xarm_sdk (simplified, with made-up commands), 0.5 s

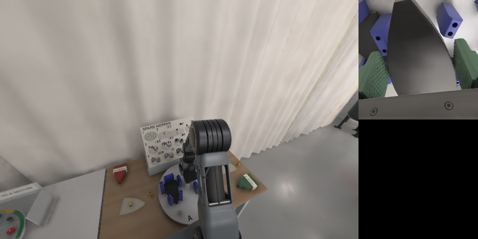R 435 -102 964, 1 1 -100, -1 -100 -1, 82. Base. Camera 22 132 1643, 78 -33 -54, -39 -92 0
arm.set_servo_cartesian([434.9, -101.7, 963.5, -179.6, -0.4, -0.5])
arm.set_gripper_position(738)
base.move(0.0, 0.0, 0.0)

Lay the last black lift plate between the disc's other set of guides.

arm.set_servo_cartesian([401.0, -182.0, 945.5, -179.9, -0.3, -0.5])
arm.set_gripper_position(651)
